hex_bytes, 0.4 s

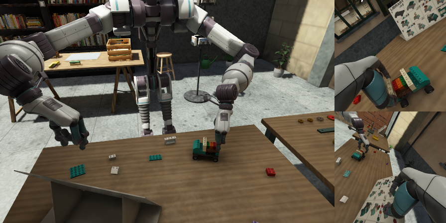R -303 405 483, 0 100 0, 96 0 -26, 26, tips 22 26 153, 22 90 155, 9 54 92. L 245 635 751, 0 100 -1, 16 1 99, 37, tips 21 -19 153, 22 -96 155, 9 -56 78. Base. Camera 723, 0 52 86, 100 1 0

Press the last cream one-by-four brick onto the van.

800800800800800800C9280080080080080080080080080080B7FD81E800800800D21800800800800800800800800800800800800
